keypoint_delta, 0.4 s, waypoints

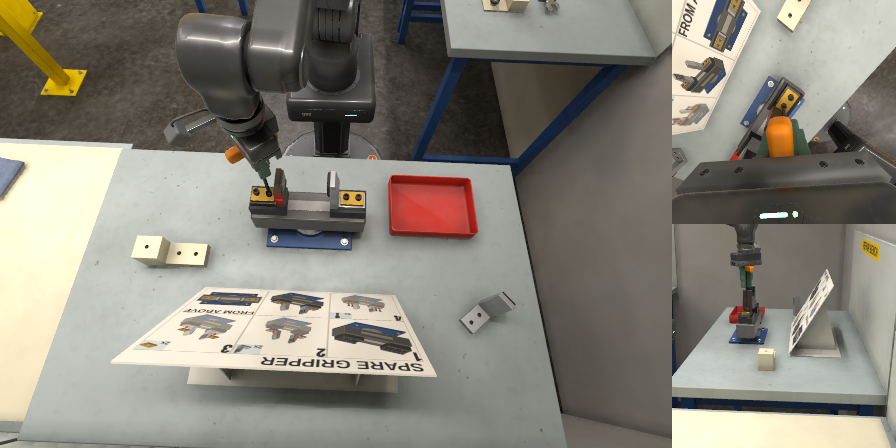R -126 484 313, 0 100 0, -60 0 80, 17. Camera 719, 2 92 39, 100 -2 0

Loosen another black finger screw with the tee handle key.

R500506500473500510527499490
